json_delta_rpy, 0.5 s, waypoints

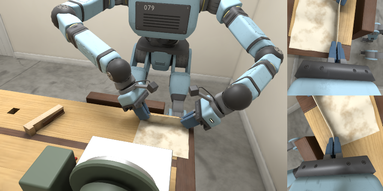R 723 27 898, 14 53 -84, 97 -26 0, 2. L 725 171 898, 0 -71 -71, -100 0 0, 2. Camera 1216 106 1322, -81 -14 -57, -19 98 4

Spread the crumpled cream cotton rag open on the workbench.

{"right": {"position": {"x": -0.4, "y": -1.9, "z": 0.7}, "rotation": {"roll": -0.3, "pitch": 0.5, "yaw": 0.0}, "grip": 0.43}, "left": {"position": {"x": -0.1, "y": 3.3, "z": -0.7}, "rotation": {"roll": 0.0, "pitch": 0.5, "yaw": 0.0}, "grip": 0.51}}
